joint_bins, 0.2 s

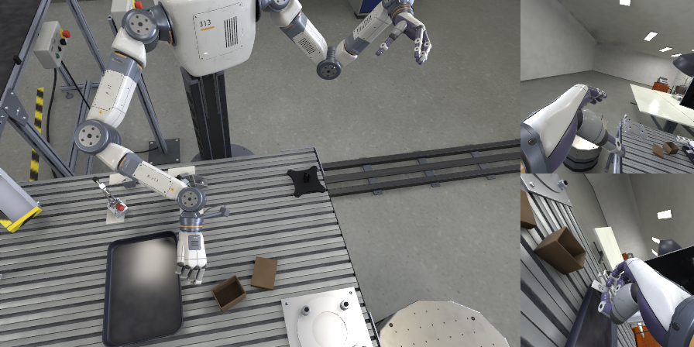R joints 51 46 -69 83 -1 -63 58, 684 -386 96, 25 -51 -82, 94 -7 33, 4, tips 18 32 107, 19 58 109, 6 44 65, -10 42 57, -22 41 52. L joints 27 33 39 113 78 -88 29, 502 387 450, 41 -78 -47, -89 -23 -39, 96, tips 15 12 123, 21 -106 124, 4 -106 125, -13 -107 122, -28 -104 102. Torso joints 760. Base. Camera 990 -350 1001, -48 29 -83, 49 87 2

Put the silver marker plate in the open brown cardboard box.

133 127 122 125 130 149 108 0 128 128 128 128 128 128 128 128 128 128 128 128 128 128 128 128 128 128 128 128 128 128 255 128 128 128 128 128 128 128 128 128 128 128 128 128 128 128 128 128 128 128
